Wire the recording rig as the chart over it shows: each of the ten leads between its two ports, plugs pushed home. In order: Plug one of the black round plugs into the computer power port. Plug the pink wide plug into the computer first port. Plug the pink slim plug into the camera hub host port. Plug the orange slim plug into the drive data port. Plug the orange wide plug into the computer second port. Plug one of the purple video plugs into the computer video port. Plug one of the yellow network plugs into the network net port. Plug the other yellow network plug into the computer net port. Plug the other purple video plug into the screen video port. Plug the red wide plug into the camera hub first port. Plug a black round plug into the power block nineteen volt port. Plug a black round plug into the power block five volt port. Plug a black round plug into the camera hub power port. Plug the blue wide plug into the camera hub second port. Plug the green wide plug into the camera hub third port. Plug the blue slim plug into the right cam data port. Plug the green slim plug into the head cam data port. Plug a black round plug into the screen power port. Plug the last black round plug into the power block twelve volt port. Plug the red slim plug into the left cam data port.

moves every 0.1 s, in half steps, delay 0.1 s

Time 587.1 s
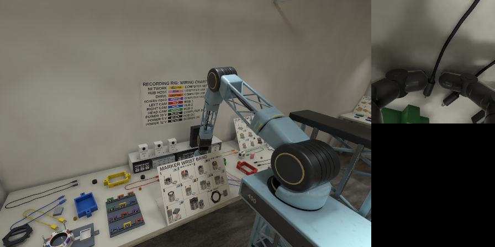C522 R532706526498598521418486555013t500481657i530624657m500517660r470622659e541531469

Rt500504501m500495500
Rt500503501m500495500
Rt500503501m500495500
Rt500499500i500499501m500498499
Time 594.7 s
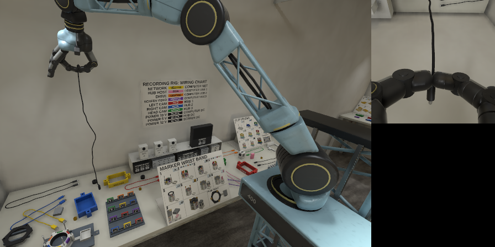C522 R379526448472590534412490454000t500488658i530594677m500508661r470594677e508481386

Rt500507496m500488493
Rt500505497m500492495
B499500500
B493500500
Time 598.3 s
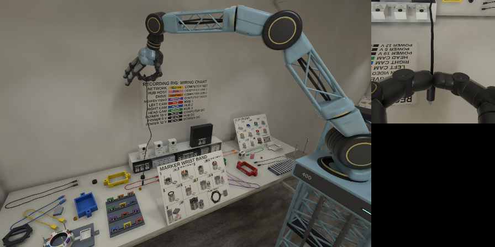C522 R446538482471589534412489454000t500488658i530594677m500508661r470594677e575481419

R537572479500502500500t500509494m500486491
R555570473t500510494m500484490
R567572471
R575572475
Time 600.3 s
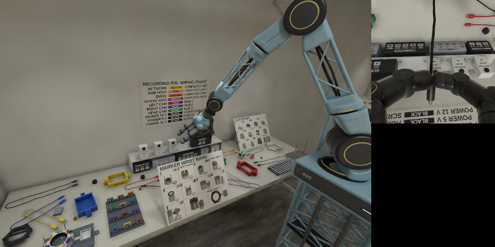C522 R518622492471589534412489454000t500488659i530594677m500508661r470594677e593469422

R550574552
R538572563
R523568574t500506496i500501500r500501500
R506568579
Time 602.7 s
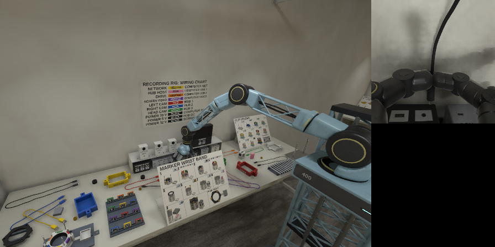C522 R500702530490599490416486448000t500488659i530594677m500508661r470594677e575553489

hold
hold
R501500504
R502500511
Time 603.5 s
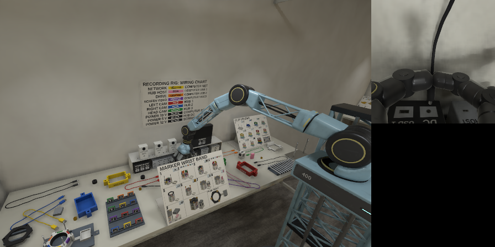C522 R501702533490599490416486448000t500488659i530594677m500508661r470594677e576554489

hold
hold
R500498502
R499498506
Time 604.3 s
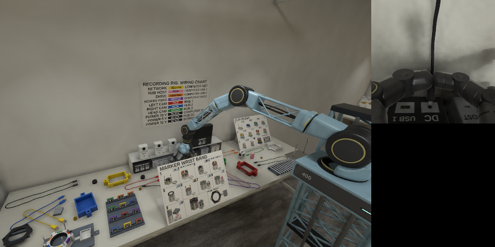C522 R500702534490599490416486448000t500488659i530594677m500508661r470594677e576556490

R499498504
R499500504
hold
R498500502
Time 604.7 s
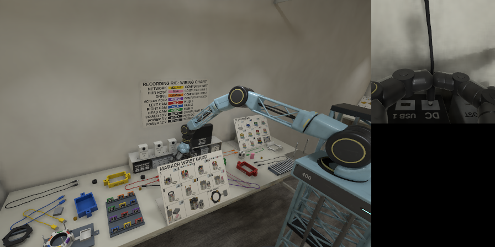C522 R500702536490599490416486448000t500488659i530594677m500508661r470594677e576557490

hold
hold
hold
hold
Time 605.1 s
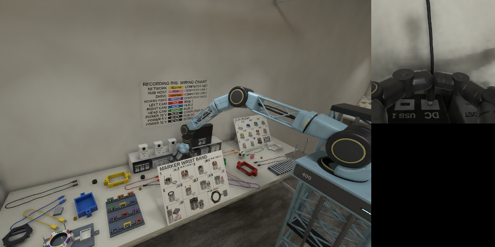C522 R499702536490599490416486448000t500488659i530594677m500508661r470594677e576557490

R500498502
hold
R500500502
R500500502
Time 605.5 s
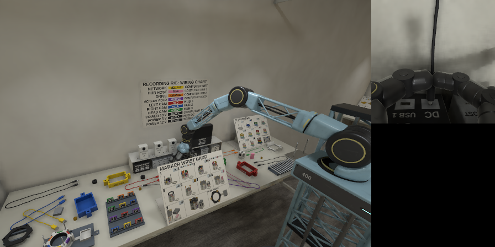C522 R499702536490599490416486448000t500488659i530594677m500508661r470594677e576557490

Rt500506496i500501499r500501500
R500498502t500507496m500489494
Rt500508495m500488492
Rt500509494m500486491
Rt500510494m500485490
Rt500511493m500483489
Rm500482488
R497496505502498502500t500513491m500479485
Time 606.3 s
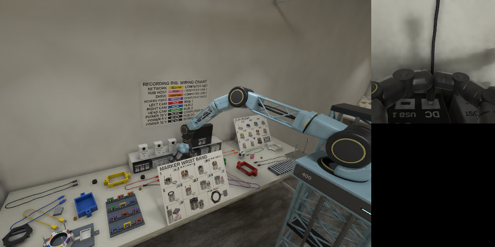C522 R499702536490599490416486448000t500488659i530595676m500508661r470595676e576557490

R494494507505496503500t500514491m500478485
R492492507507494506500
R491490506509494506500
R492492507
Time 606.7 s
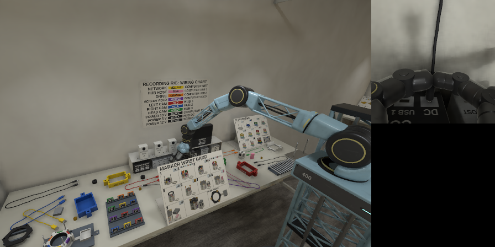C522 R499701536488599492418486445000t500488659i530595676m500507661r470595677e576556490

R492492509
R494494511
hold
hold
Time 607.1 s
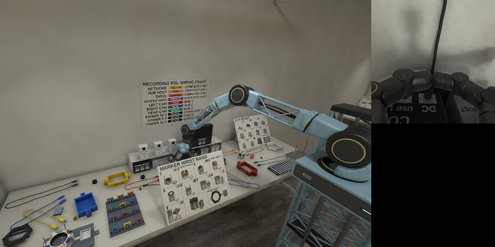C522 R498701537487599494418486444000t500488660i530595676m500507661r470595677e576555490

R494494509
hold
R494494509
R494494511
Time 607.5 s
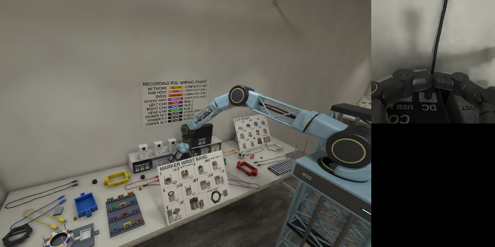C522 R498701537487599494418486444000t500488660i530595676m500507661r470595677e576555490

hold
hold
R494494507
R497494503t500515490
R498496500t500510492i500508496m500485489r500508496
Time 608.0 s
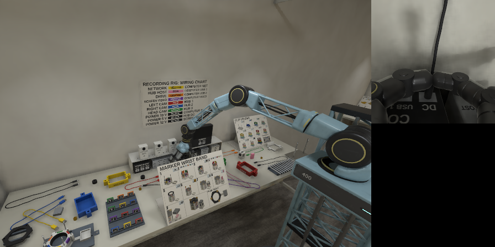C522 R498701537487599494418486444000t500488660i530595676m500507661r470595677e576555490

R500496498t500500496i500517491m500499495r500520488
R501496496t500493499i500522487m500509498r500521487
R501494496t500492499i500516489m500511499r500516489
R503490495t500493500i500514489r500513490
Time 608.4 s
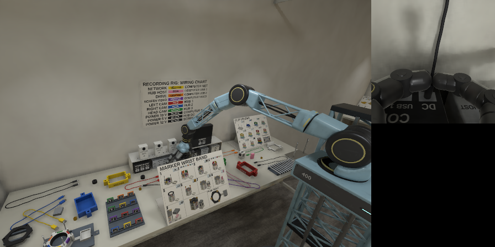C522 R498700537486599494419486444004t500484658i530614666m500511659r470614665e576554490

R504484493t500497500m500504501
R504470493
R512456490
R543444489502498500500r500501499
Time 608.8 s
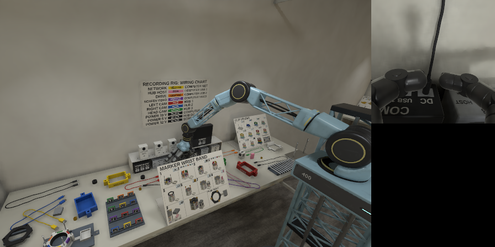C522 R499695536486599495419486443015t500480658i530624657m500518660r470624658e577550489

R579436486503496503500
R597430486503494503500
R597428484502494502500
R596430484502494500500
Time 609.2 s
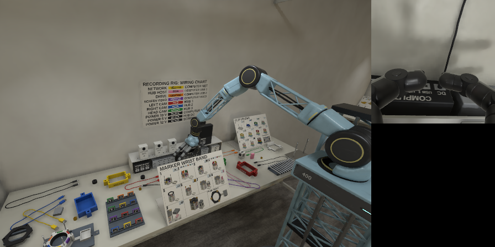C522 R515681533484599497421486440015t500480658i530624657m500518660r470625657e587530489

R597430484502496500500
R597430484502494502500
R599432484502494502500
R601432485502496500500
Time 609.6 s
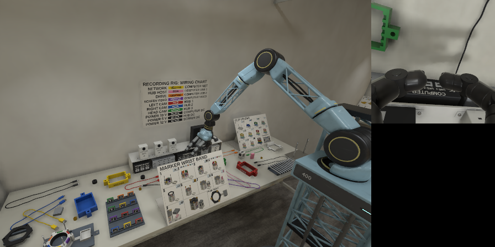C522 R535666529482598499424486437015t500480658i530624657m500518660r470625657e603509487

R599430484502496500500
R596430484502494502500
R597432486500494502500
R595446486500494502500e576442469
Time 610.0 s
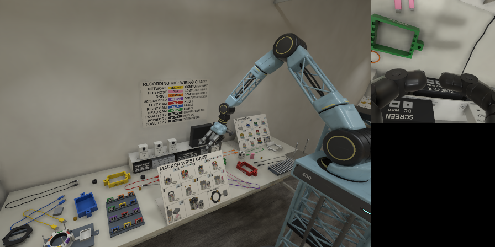C522 R556652526480598501427486434015t500480658i530624657m500518660r470625657e621492482

R589466486502496502500e552454468
R572500487502496500500e526478483
R557532492500496500500e507504506
R537574498e492536535
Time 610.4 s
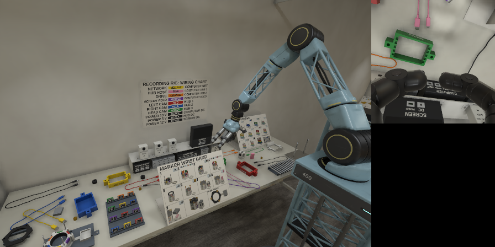C522 R572646523479598502429486431015t500480658i530624657m500518660r470625657e633483476

R521602498
R513618499500500500500
R508620500
R510618502502500500500
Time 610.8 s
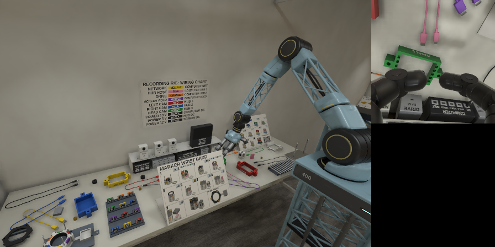C522 R578666523479598501430486431015t500480658i530624657m500518660r470625657e631495487

R507608504
R504566501
hold
R500498500
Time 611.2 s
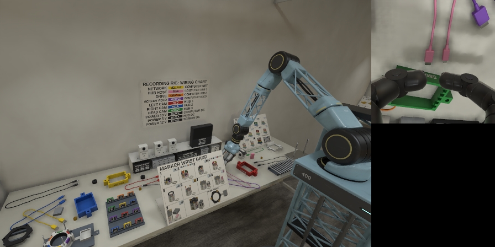C522 R580688524478598502430486430015t500480658i530624657m500518660r470625657e628511499

hold
hold
hold
R504524493
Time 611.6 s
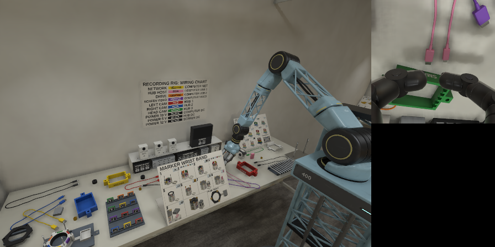C522 R580687524478598502430486430015t500480658i530624657m500518660r470625657e628511499

R505552487498502500500
R505562485
R504552489500502498500
R504542493
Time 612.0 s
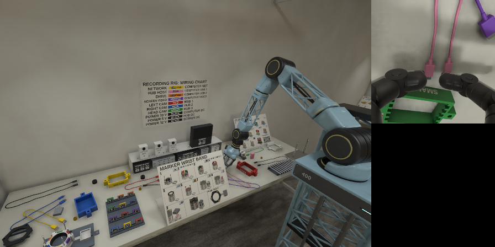C522 R581698521479598501429486431015t500480658i530624657m500518660r470625657e626518502

R499534496
R500526500
R500516500
R500512498
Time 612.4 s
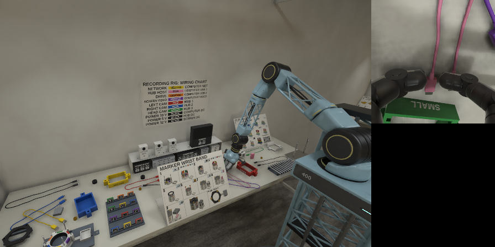C522 R581704521479598502428486432015t500480658i530624657m500518660r470625657e623525504

R498512498
hold
Rt500500501
hold
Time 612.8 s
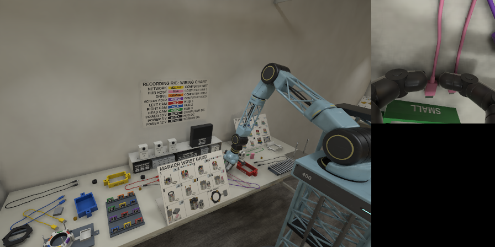C522 R581706521480598502428487431014t500480657i530624657m500518660r470625657e622526505

Rt500502501m500497500
Rt500504501m500495500
hold
Rt500503501m500495500
Rt500503501m500495500
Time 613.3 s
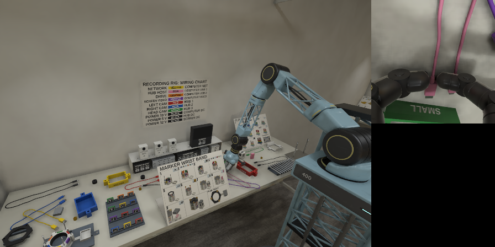C522 R581706521480598502428487431008t500483657i530624657m500515660r470625657e622526505

Rt500503501m500495500
Rt500503501m500495500
Rt500498501m500499500
Rt500500499i500498502m500497498r500498502
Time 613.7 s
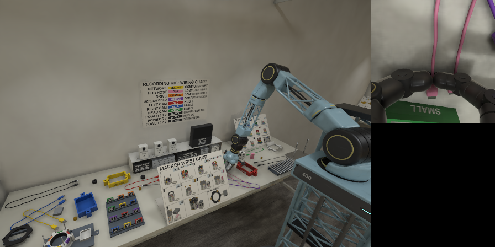C522 R581706521480598502428487431000t500487657i530624657m500509661r470625657e622526505

Rt500501499i500493506m500495497r500493506
Rm500496497r500493506
Ri500492506m500495497r500492506
R500500498i500492506r500492506
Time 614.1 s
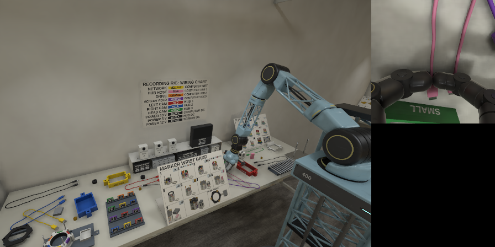C522 R581706521480598502428487431000t500487657i530619662m500509660r470619661e622527505

Rt500502500i500492506r500492506
R500494500i500492505r500492505
R500486500i500492505m500496498r500493504
R500476500t500501500i500495503m500498499r500496502
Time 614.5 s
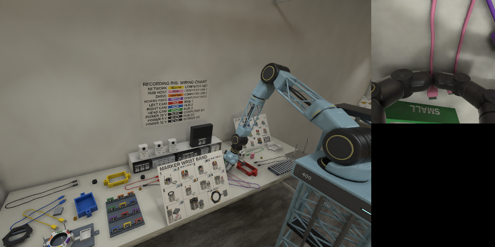C522 R581706521480598502428486431000t500486657i530610668m500509660r470610668e622526505

R500470498i500499500
R500464500t500502499i500503498m500497498r500502499
R500462500r500503498
R500470498
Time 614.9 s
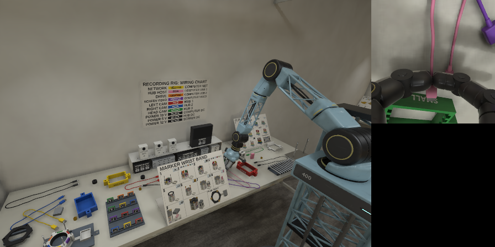C522 R581699521479598502428486431000t500487658i530606670m500508660r470606670e624521503

Ri500502499m500497499r500502499
hold
hold
hold
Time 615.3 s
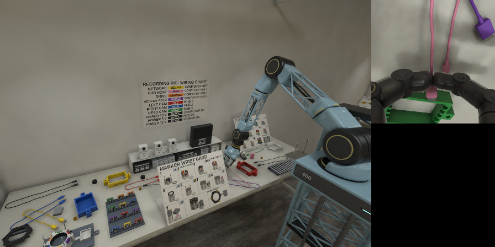C522 R581696520479598502428486431000t500487658i530609669m500508660r470609668e624517501

R507468497t500504498i500499501m500495497r500499501
R513436497i500494503m500494496r500495503
R517418496t500505498i500493504m500493496r500493504
R518422494498500500500i500493504m500492496
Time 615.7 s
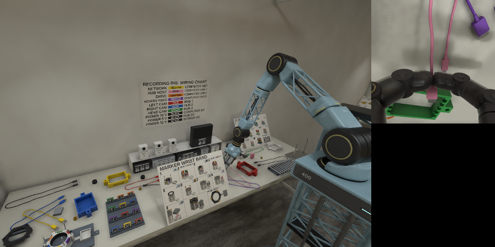C522 R582689520479598502428486431000t500487658i530608670m500508660r470608670e627511498

R516424493t500505497i500492504m500491495r500494503e527434461
R514422493t500506496m500489493r500494503e523434458
R510422490t500507496i500495502m500487493r500494503e524438456
R508424491t500508495i500497501m500486491r500495502e522442454
